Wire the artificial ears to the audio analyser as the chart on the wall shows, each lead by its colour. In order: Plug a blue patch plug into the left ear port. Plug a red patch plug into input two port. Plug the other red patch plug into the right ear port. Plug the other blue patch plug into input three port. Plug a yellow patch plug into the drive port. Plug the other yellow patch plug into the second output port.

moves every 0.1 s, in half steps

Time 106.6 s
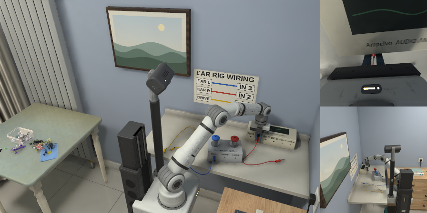C532 R640782581498600498591501457013e563700536

hold
R505502512
R504502509
R503502505
R499502502
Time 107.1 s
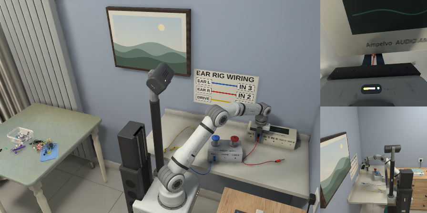C532 R640782581498600499591501458013e563699536

hold
R498502499
hold
hold
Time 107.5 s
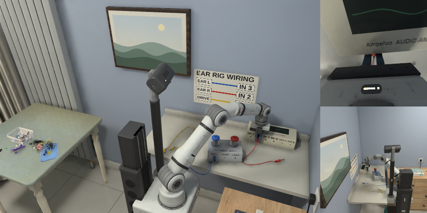C532 R640782581499600499590501457013e562699536

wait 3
R498500499500500500517
R500500500
hold
hold
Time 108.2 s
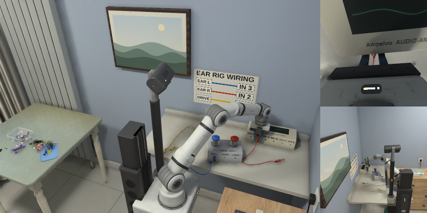C532 R640782581499600499590501457025e562699536

R500500500
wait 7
R498492499
R498484499500500500504
R499472498
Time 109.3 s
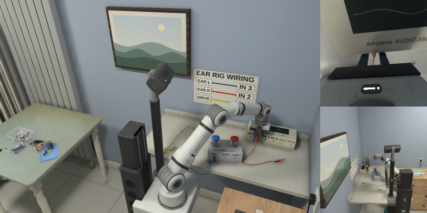C532 R640781581499600499590501457030e562698536

R499466498502502501500
R498464491502508499500
R498466485501516498505
R505474472500524500500
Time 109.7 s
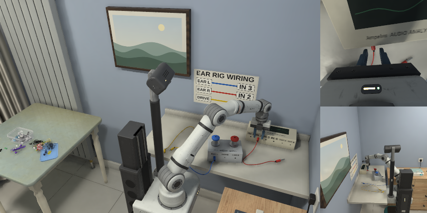C532 R639774579500600500588500452035e560696534

R516482463499530502497
R526488449500532500500
R529490444500532500500
R531490436500532500500
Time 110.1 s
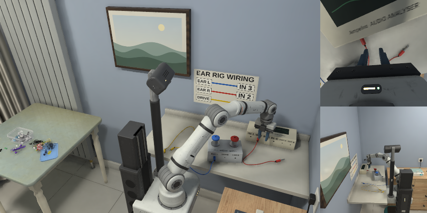C532 R643771571500600500577501436032e561695529

R532494434500532500500
R529498435500534500500
R526502441500534500500
R525512443500532500504
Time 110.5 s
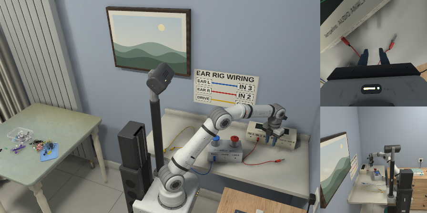C532 R650771556499600501557501418032e564695524

R523522444500532500500
R519530449500530500500
R517534457498526499500
R515532465498520499500
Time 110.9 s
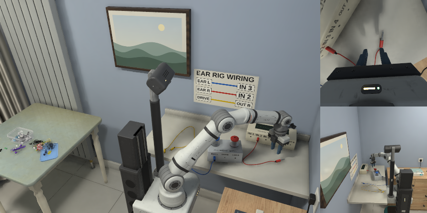C532 R655776546500600501539501408036e567697520

R514526471500516500500
R510518478500512500500
R504512485500508500503
R502508492500504500500
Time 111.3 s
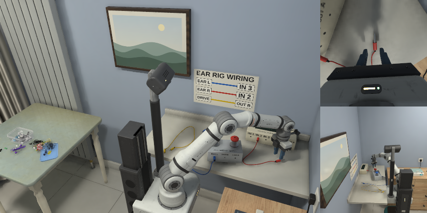C532 R657780541500600501531501405036e569699518

R501502496
R501500498500500500495
hold
hold
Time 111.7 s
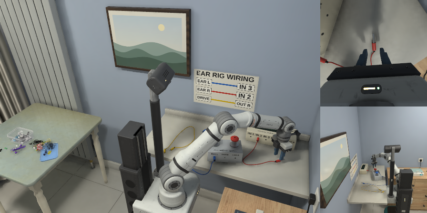C532 R657781540499600501530501404037e570699518

hold
hold
R500504500
R500508500
R500514500500502500500
